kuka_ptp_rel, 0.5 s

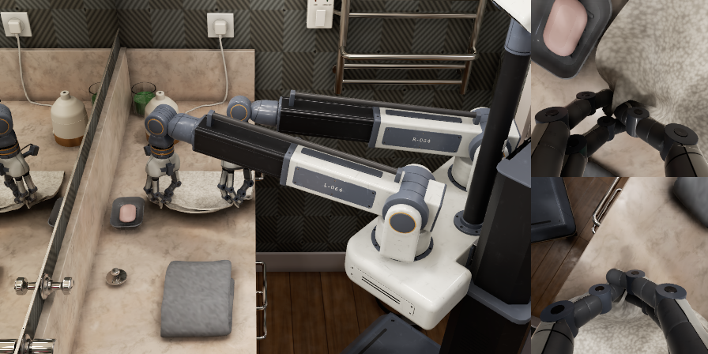R joints -40 95 220 20 -94 -39, 484 311 86, -21 27 -94, 18 96 23, 0, tips 0 -4 143, 12 -4 143, -12 11 147. L joints 24 96 212 -4 -94 55, 623 446 85, 0 7 -100, -17 -98 -7, 0, tips 0 3 143, 12 -13 147, -12 8 141. Torso joints 615. Camera -540 1280 1308, 53 -56 -63, -72 -70 1

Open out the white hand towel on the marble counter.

R: PTP_REL {A1 5.94, A2 7.29, A3 22.0, A4 0.65, A5 -8.32, A6 -3.14}
L: PTP_REL {A1 -4.77, A2 7.22, A3 29.2, A4 1.21, A5 -3.89, A6 4.78}
